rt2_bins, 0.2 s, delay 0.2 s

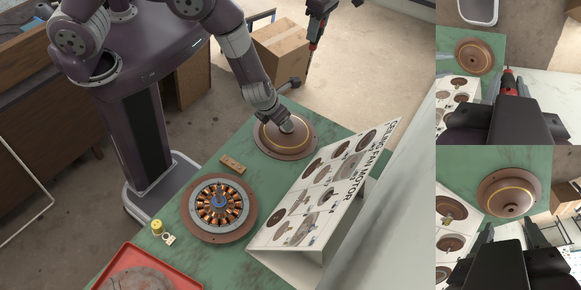R 411 137 124, 13 51 -85, -97 26 1, 66. L 361 370 271, 0 0 -100, 5 100 0, 33. Base. Camera 677 -486 865, -38 47 -80, 78 63 0

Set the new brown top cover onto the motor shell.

0 129 142 110 128 128 128 75 128 128 128 128 128 128 192 128 128 128
